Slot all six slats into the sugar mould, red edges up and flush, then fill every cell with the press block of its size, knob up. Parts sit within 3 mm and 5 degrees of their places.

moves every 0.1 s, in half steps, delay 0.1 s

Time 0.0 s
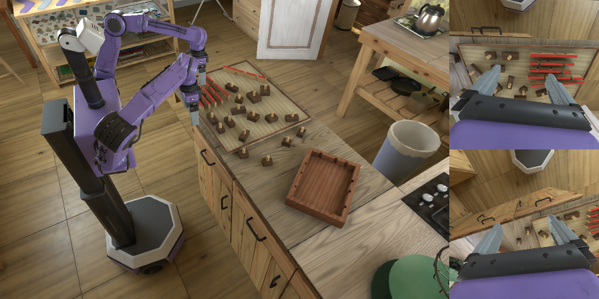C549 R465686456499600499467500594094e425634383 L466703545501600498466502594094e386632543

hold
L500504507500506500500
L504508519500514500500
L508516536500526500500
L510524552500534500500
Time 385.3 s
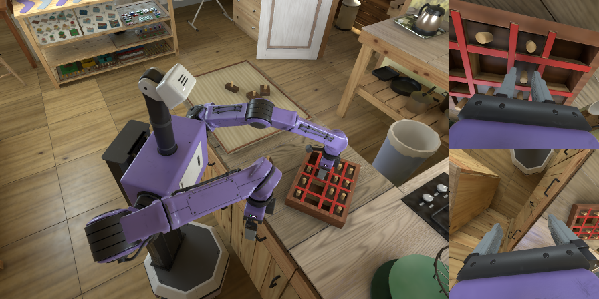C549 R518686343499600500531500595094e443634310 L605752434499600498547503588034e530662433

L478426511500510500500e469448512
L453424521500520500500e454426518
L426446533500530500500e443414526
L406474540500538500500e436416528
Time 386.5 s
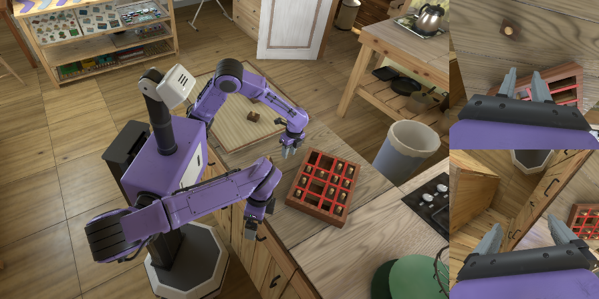C549 R518686343499600500531500595094e443634310 L567739453498600498588502547034e503632446

L405524543501540502500e449478522
L417544535501534502500e477488526
L446558524501524502500e508498521
L472558513e526506513
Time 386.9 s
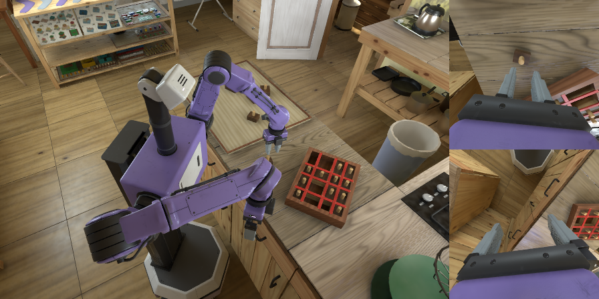C549 R518686343499600500531500595094e443634310 L551743461498600499597502526034e494628451

L492540506e527508503
L498520501500500500500e514506500
hold
hold
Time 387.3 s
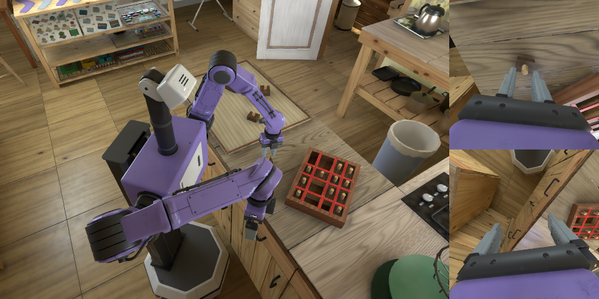C549 R519686343499600500531500595094e443634310 L550750462497600499597503522034e497629452

hold
L500500500
hold
hold
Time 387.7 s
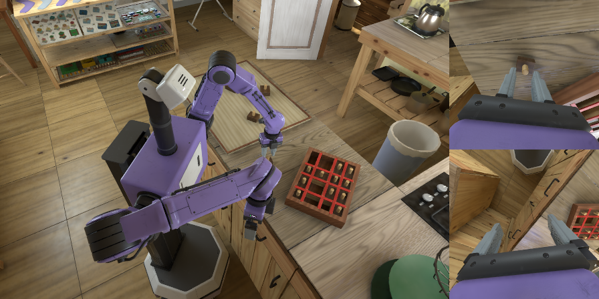C549 R518686343499600500531500595094e443634310 L549750462498600499597502523034e497629452

hold
hold
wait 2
L500506500
L502514499
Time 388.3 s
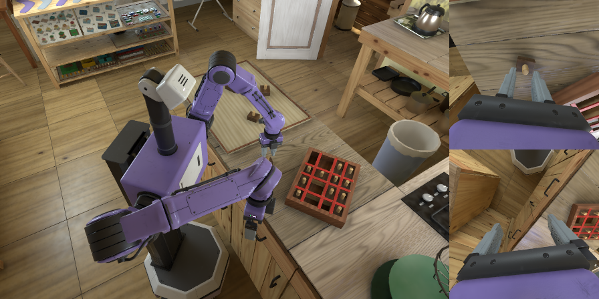C549 R518686343499600500531500595094e443634310 L549750462498600499597502523034e497629452

L500522500
L501526502
L501528502
L501530502
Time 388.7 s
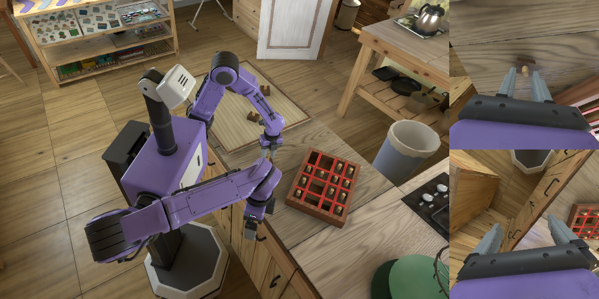C549 R518686343499600500531500595094e443634310 L549753462498600499597503523034e500630453

L501524502
L501518502
L500510500
hold
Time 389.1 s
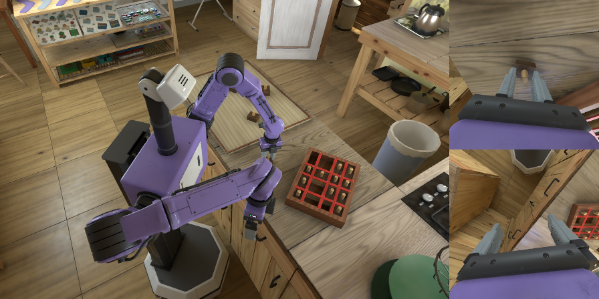C549 R518686343499600500531500595094e443634310 L550757462497600499597503523034e504632453

hold
L500500500
hold
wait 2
L500500500500500500494
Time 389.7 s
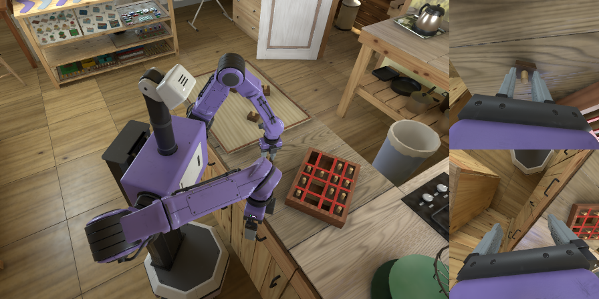C549 R518686343499600500531500595094e443634310 L550758462498600499597503523034e505632453

hold
L500500500500500500494
hold
L500500500500500500494
